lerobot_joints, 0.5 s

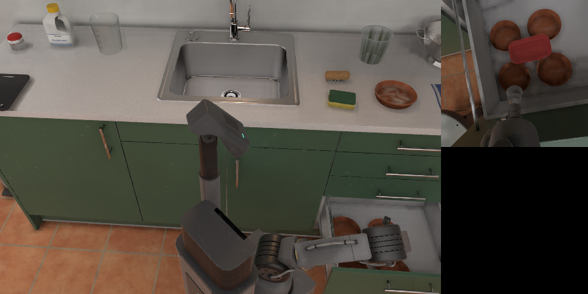R joints 55 52 35 111 6 16 -85, 518 -121 274, 34 34 -87, 72 -70 1, 40. Torso joints 142. Base. Camera -443 -373 1681, 43 54 -72, 77 -64 -1
{"j1.pos": 55.3, "j2.pos": 52.4, "j3.pos": 34.7, "j4.pos": 111.2, "j5.pos": 5.8, "j6.pos": 16.0, "j7.pos": -85.3, "grip.pos": 100, "t1.pos": 141.9, "forward.pos": 0.0, "left.pos": 0.0, "turn_left.pos": 0.0}

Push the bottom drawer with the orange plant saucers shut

{"j1.pos": 95.7, "j2.pos": 66.4, "j3.pos": 51.8, "j4.pos": 120.3, "j5.pos": 4.5, "j6.pos": 24.2, "j7.pos": -111.1, "grip.pos": 100, "t1.pos": 142.4, "forward.pos": -0.1, "left.pos": 0.1, "turn_left.pos": 0.0}
